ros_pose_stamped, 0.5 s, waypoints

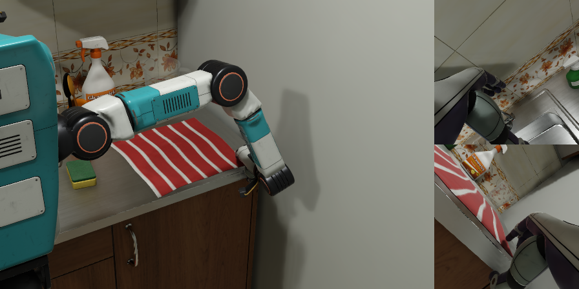R 186 -712 -3, 56 -26 -79, 82 0 57, 36, tips 15 10 122, 16 85 122, 6 36 87, -9 31 78, -18 32 70. L 563 -97 309, 0 0 -100, -100 0 0, 93, tips 15 10 122, 21 -103 119, 4 -105 123, -13 -106 119, -28 -102 98. Camera -1085 204 1086, 70 -46 -54, -53 -85 3
right_pose: {position: {x: 0.1861, y: -0.7121, z: -0.0029}, orientation: {x: 0.695, y: 0.642, z: 0.123, w: 0.300}}
right_gripper: {position: 0.0357}
right_thumb: {thumb_x: 0.0153, thumb_y: 0.0096, thumb_z: 0.1219}
right_index: {index_x: 0.0156, index_y: 0.0847, index_z: 0.1223}
right_middle: {middle_x: 0.0059, middle_y: 0.0359, middle_z: 0.0868}
right_ring: {ring_x: -0.0090, ring_y: 0.0310, ring_z: 0.0785}
right_little: {little_x: -0.0182, little_y: 0.0323, little_z: 0.0699}
left_pose: {position: {x: 0.5627, y: -0.0973, z: 0.3093}, orientation: {x: 0.707, y: -0.707, z: 0.000, w: 0.000}}
left_gripper: {position: 0.0931}
left_thumb: {thumb_x: 0.0150, thumb_y: 0.0097, thumb_z: 0.1220}
left_index: {index_x: 0.0212, index_y: -0.1034, index_z: 0.1190}
left_middle: {middle_x: 0.0040, middle_y: -0.1050, middle_z: 0.1229}
left_ring: {ring_x: -0.0125, ring_y: -0.1056, ring_z: 0.1194}
left_little: {little_x: -0.0284, little_y: -0.1015, little_z: 0.0984}

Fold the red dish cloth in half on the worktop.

right_pose: {position: {x: 0.1816, y: -0.6315, z: 0.0164}, orientation: {x: 0.704, y: 0.663, z: 0.063, w: 0.246}}
right_gripper: {position: 0.0361}
right_thumb: {thumb_x: 0.0154, thumb_y: 0.0095, thumb_z: 0.1219}
right_index: {index_x: 0.0155, index_y: 0.0848, index_z: 0.1223}
right_middle: {middle_x: 0.0059, middle_y: 0.0360, middle_z: 0.0869}
right_ring: {ring_x: -0.0091, ring_y: 0.0307, ring_z: 0.0778}
right_little: {little_x: -0.0179, little_y: 0.0326, little_z: 0.0707}
left_pose: {position: {x: 0.5626, y: -0.0969, z: 0.3092}, orientation: {x: 0.708, y: -0.707, z: 0.000, w: 0.000}}
